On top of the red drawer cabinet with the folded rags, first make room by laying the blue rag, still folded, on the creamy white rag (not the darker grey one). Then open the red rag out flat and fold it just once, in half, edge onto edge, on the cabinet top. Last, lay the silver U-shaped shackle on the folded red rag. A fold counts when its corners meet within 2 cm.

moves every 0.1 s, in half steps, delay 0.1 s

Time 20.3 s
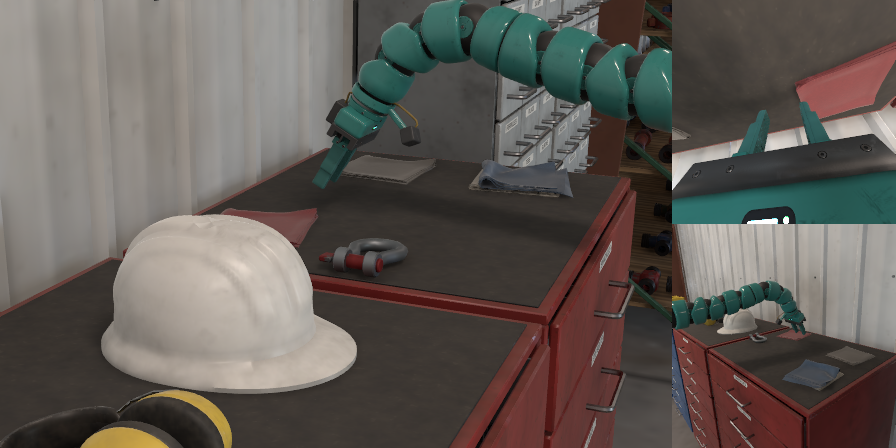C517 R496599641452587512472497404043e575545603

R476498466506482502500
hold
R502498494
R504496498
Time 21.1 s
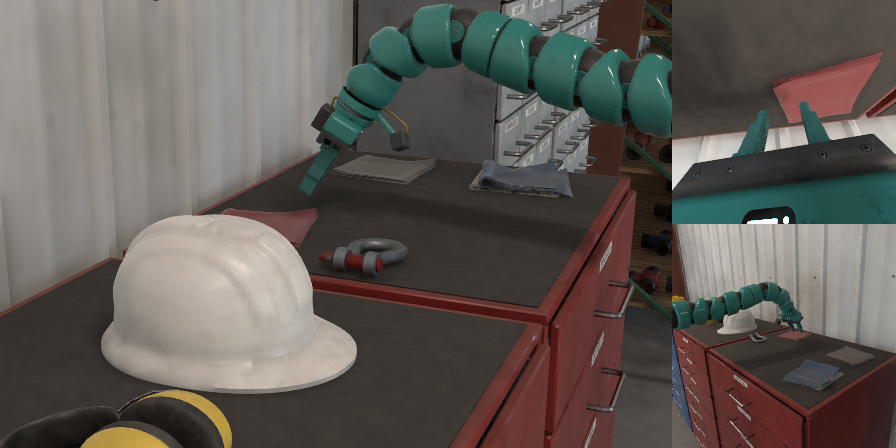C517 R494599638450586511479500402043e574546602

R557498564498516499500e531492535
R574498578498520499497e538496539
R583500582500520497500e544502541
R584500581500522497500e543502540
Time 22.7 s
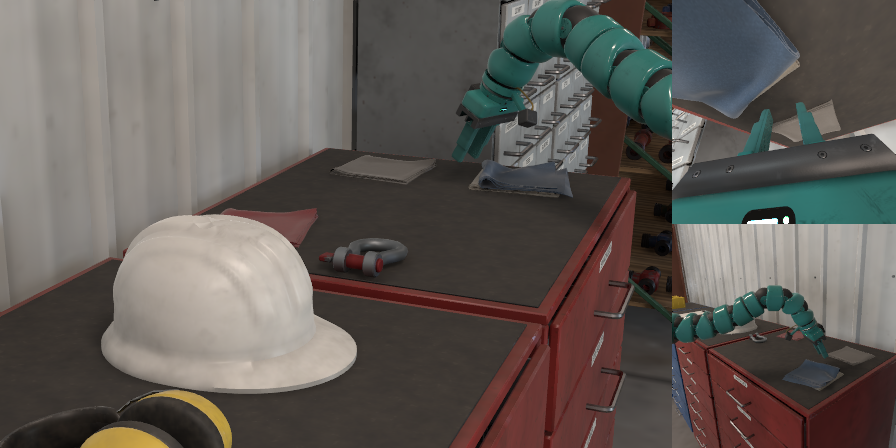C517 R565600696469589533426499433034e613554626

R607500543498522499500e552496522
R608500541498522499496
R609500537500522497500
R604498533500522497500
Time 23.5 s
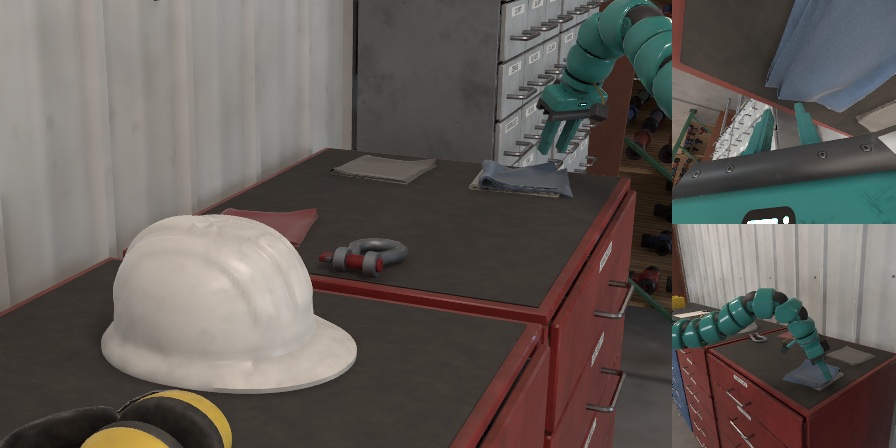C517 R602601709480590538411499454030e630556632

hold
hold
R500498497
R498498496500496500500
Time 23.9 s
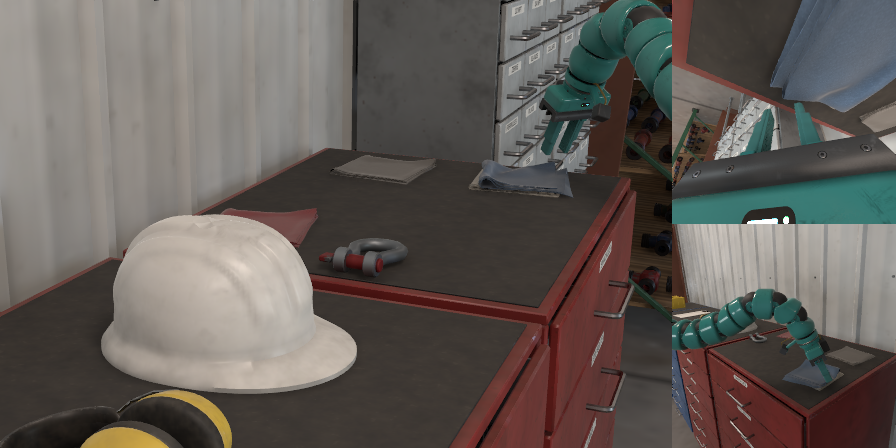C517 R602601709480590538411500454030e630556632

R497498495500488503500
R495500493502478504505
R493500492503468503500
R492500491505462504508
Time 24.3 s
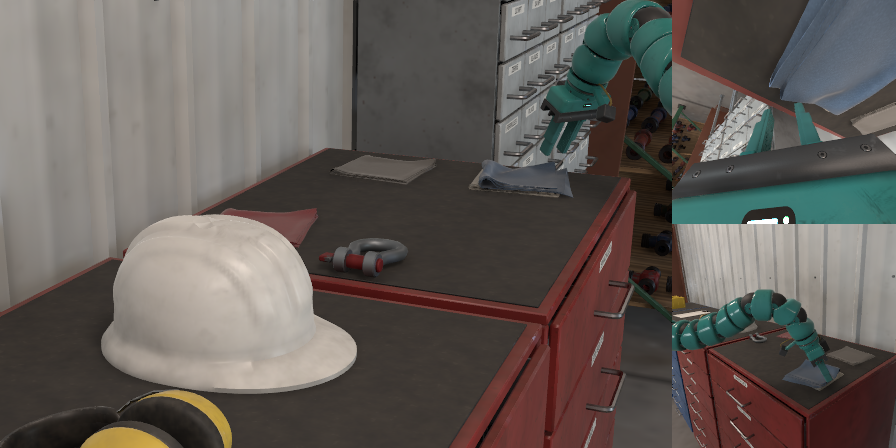C517 R601601708473589536418499442030e634556632

R489500491506462505500
R489500491506464505511
R489498491506466505500e528480513
R493506492506472505500e527486509
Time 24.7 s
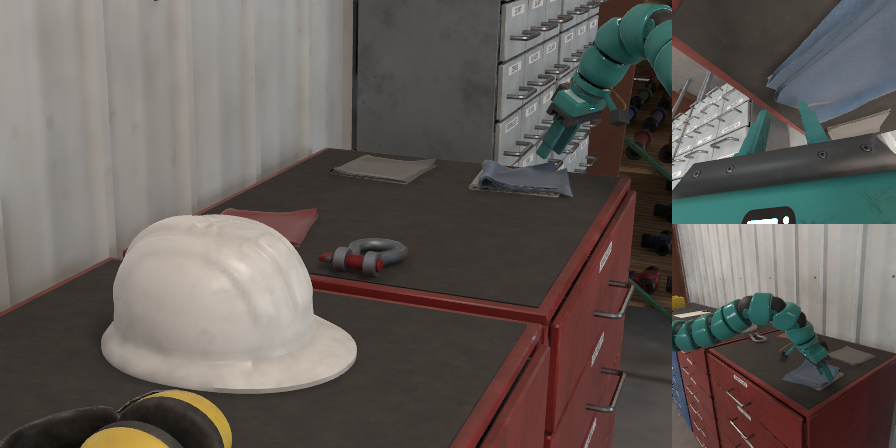C517 R599602707462587531437499423041e639556634

R498518493503484503500
R497520495502494501500
R498512496
hold
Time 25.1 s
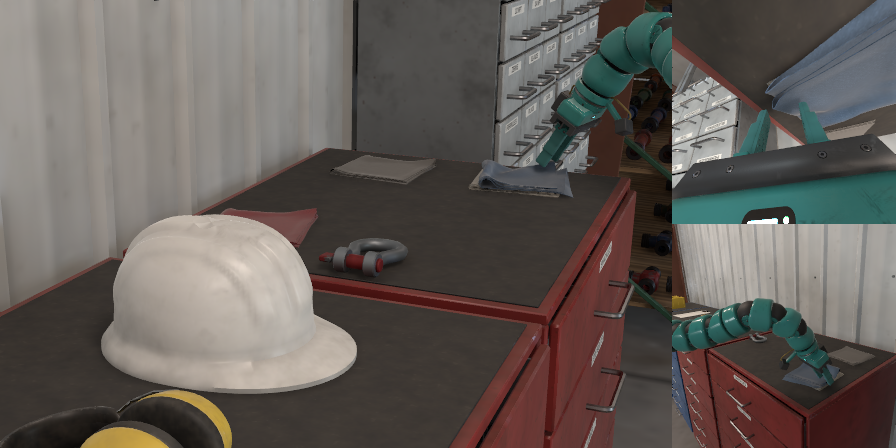C517 R598606706458586529442500418041e641558634

hold
R500496497500500500496
hold
R500498497
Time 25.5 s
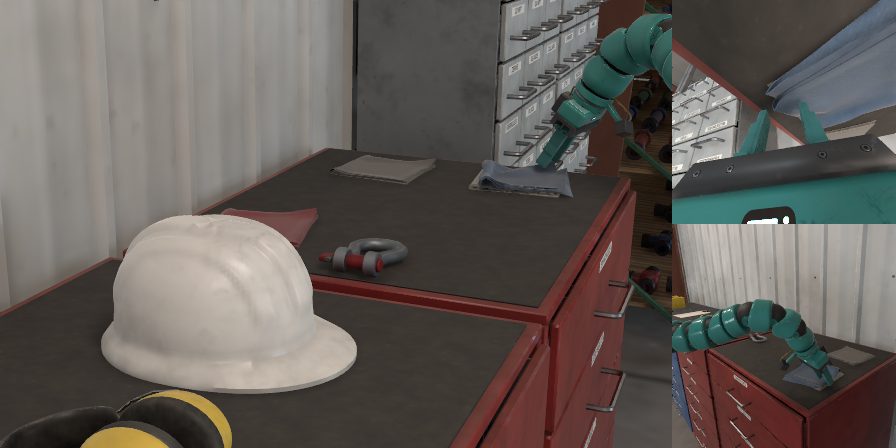C517 R599605706458586529442500418041e641557634

hold
R500498497
R500498497500500500496
hold
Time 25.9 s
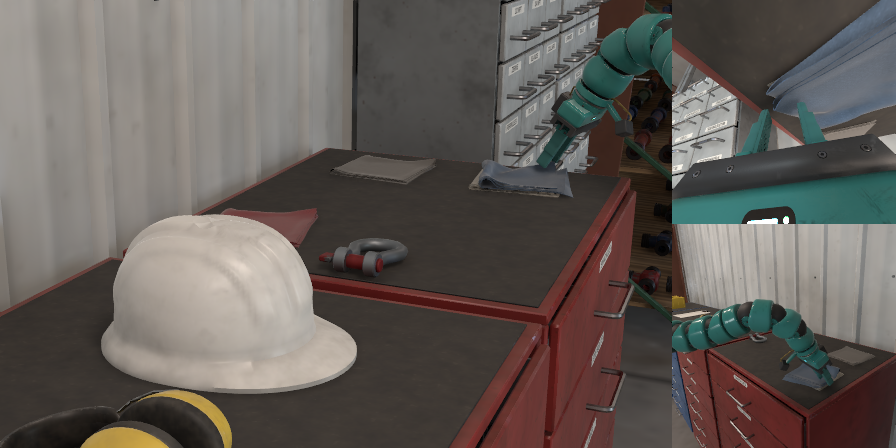C517 R599605706458586529442500418033e641557634

R500498497500500500496
hold
R500498497500500500496
hold
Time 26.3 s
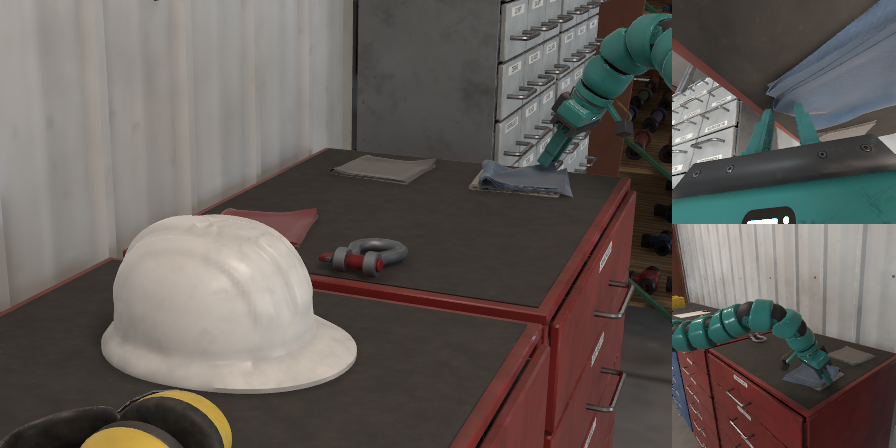C517 R599606706458586529442500418025e641557634

R500496497500500500496
hold
R498498496502500501496
hold
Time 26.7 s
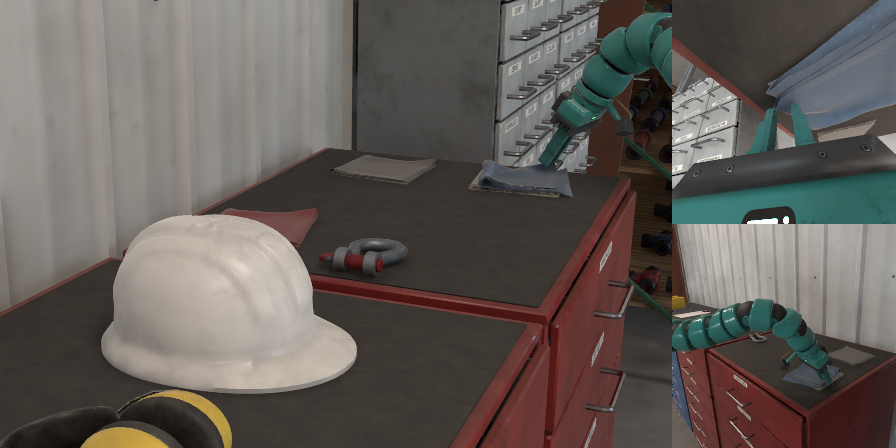C517 R598605706458586529442500418017e641557634

R500498497500500500496
hold
R500498497500500500496
hold
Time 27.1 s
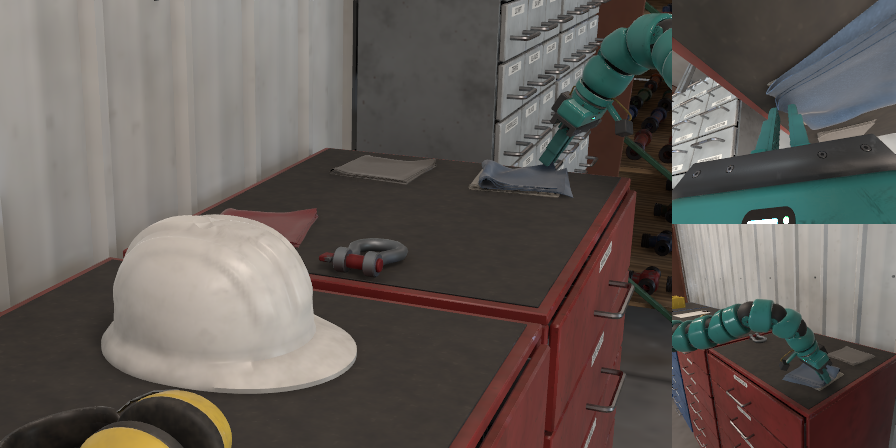C517 R599605706458586529442499418009e641557634

R500498497500500500497
hold
R501498496500498500497
hold
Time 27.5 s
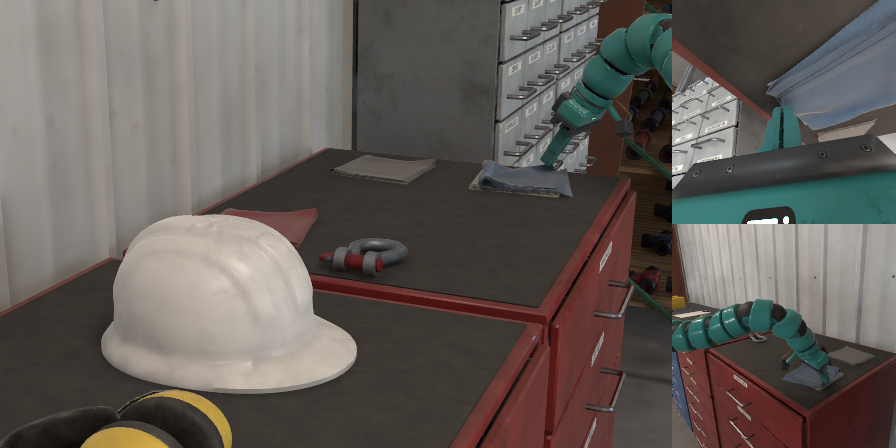C517 R599605706458586529442499418002e642557634

R500498497
R498498496500500500506
hold
hold
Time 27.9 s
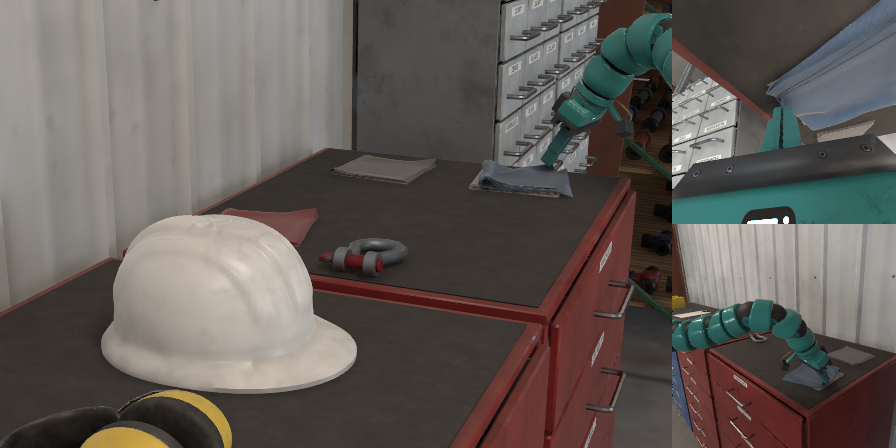C517 R599606706458586529443499418002e642557634

hold
hold
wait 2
R509490495501500498500
R521486494
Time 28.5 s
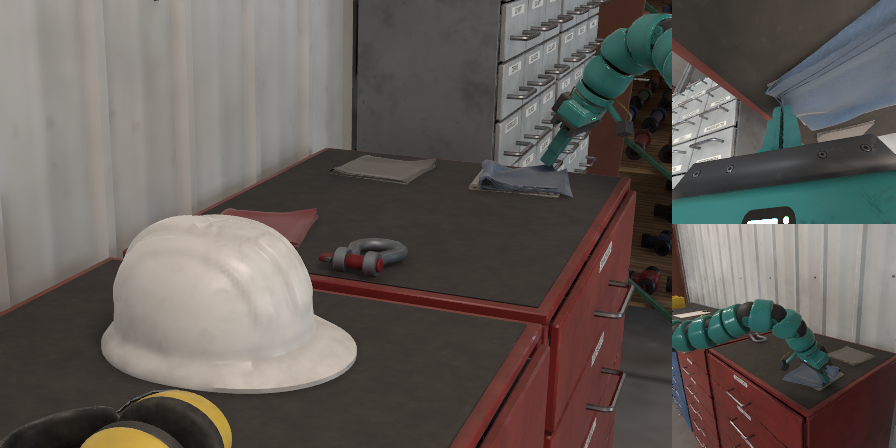C517 R599605706458586529443500418002e642558634

R525492492503502500500
R522506492
R512508494
hold
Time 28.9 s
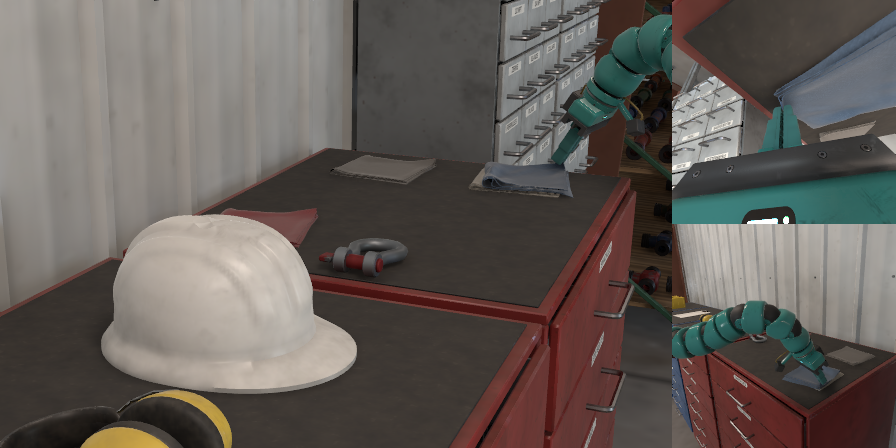C517 R604605705458586531442501419002e644562633

hold
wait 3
R498498499
hold
hold
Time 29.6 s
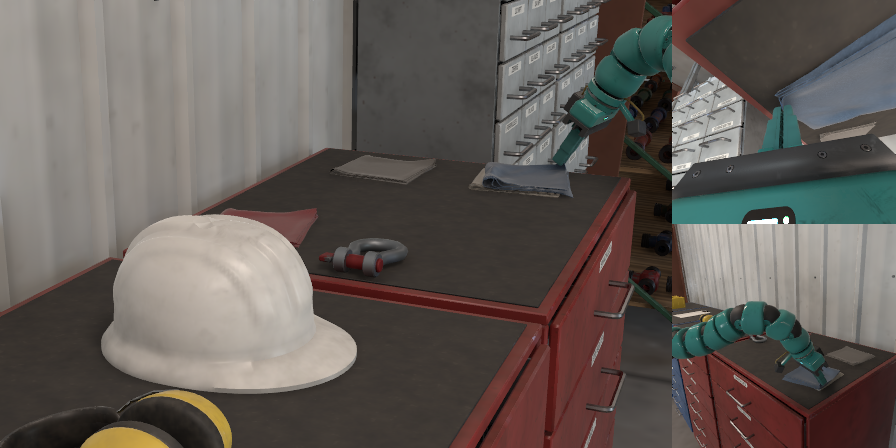C517 R604605705458586530442501419002e644561633

R500496497
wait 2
R505498494
R512498489501500498528
hold
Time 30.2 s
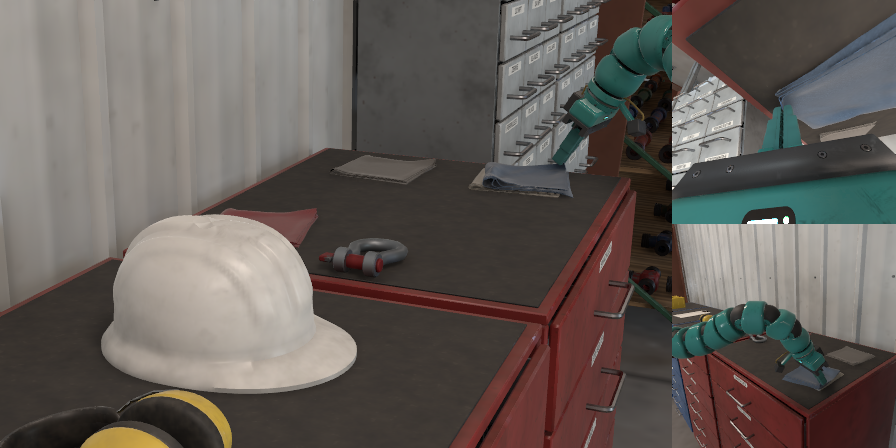C517 R604605705459586531442501419002e645563632

R502500494
hold
hold
hold
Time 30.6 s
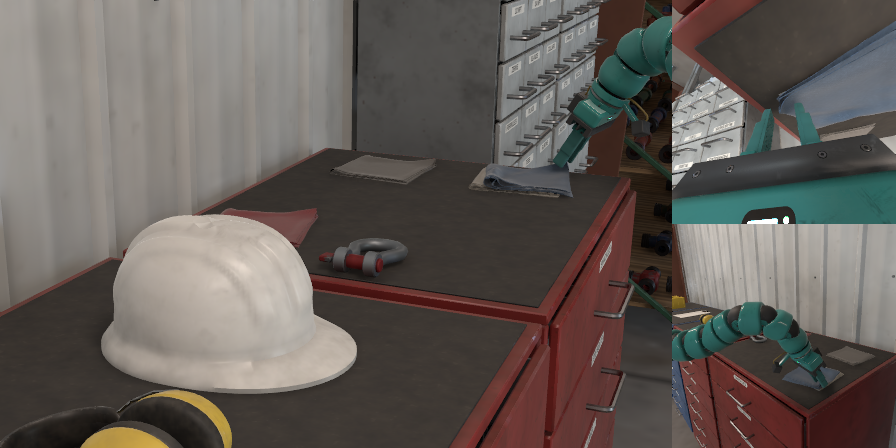C517 R605605704459586531442501419030e645563632

R500496497
R500486497
R500476497
R500472497
R500474497
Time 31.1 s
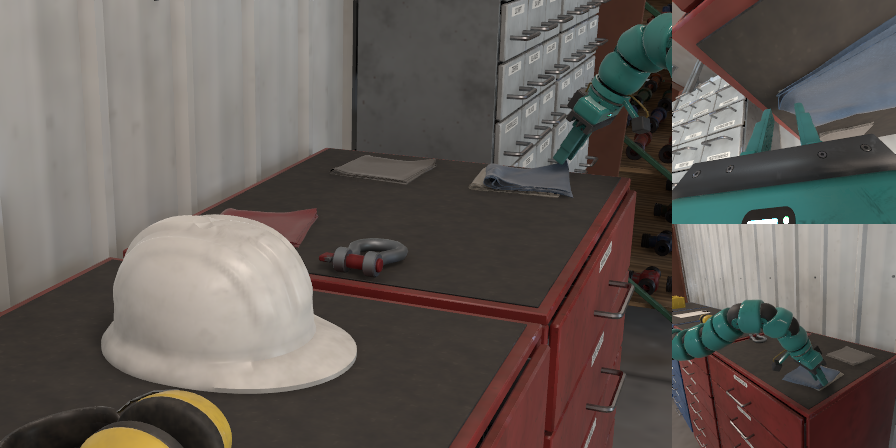C517 R605602704459586531442501419030e645561632

R500482497
hold
R500496497
hold
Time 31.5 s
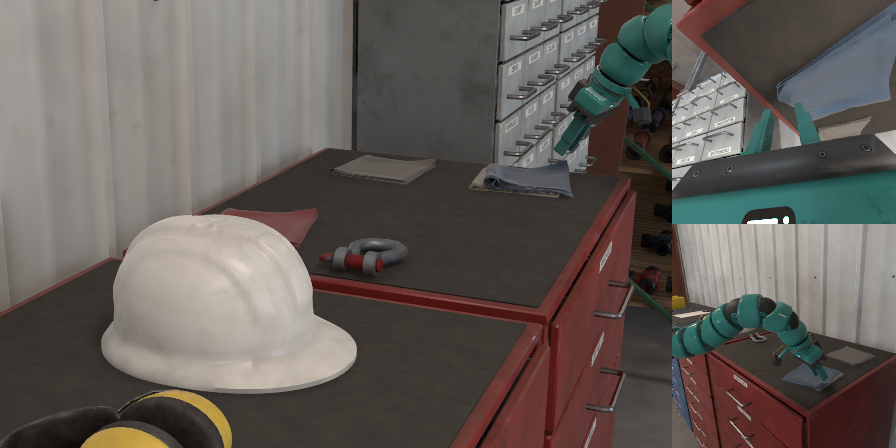C517 R605599704459586531442501419030e645560632

hold
R478486490499498502503
R454478481499498502505
R422480473499494502500
R400490468497490500500
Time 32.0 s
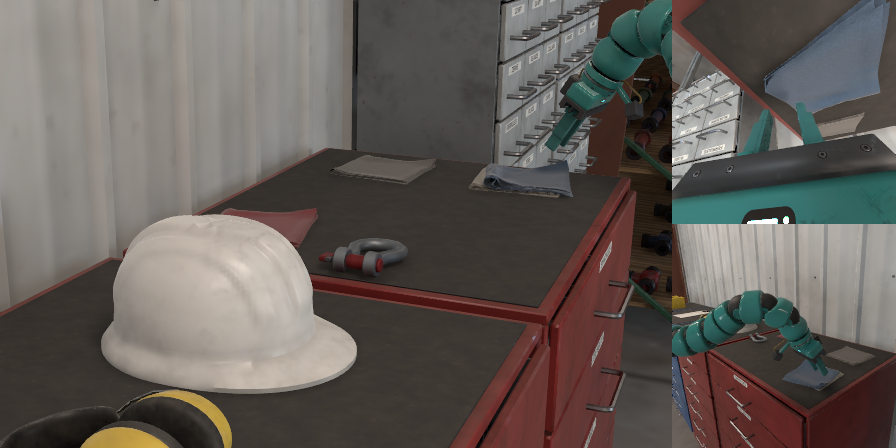C517 R597596701458586529443500418035e640558632

R388498464498490499500e435476494
R389500462500490500500e437482492
R392502459500488500500e434484490
R390502455500488500503e430484487
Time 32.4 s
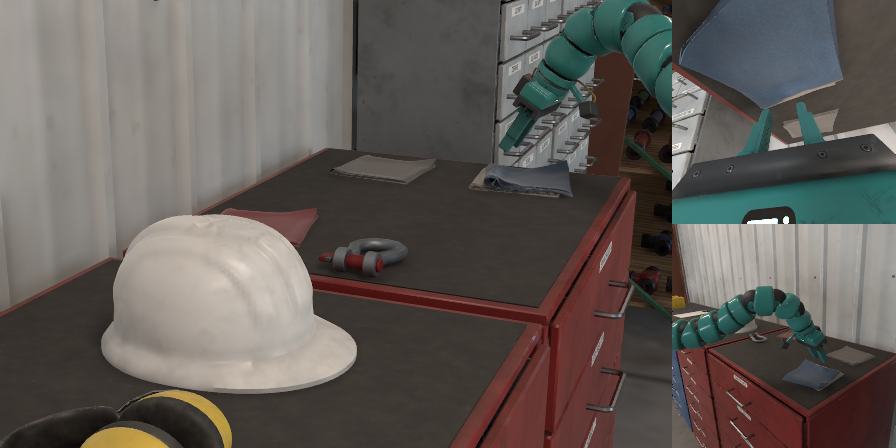C517 R573596694456586525450499413035e626555629

R394500450500490500500e436482487
R398500448500490500504e437478483
R398500445500488500500e436476484
R399500444500488500500e438476481
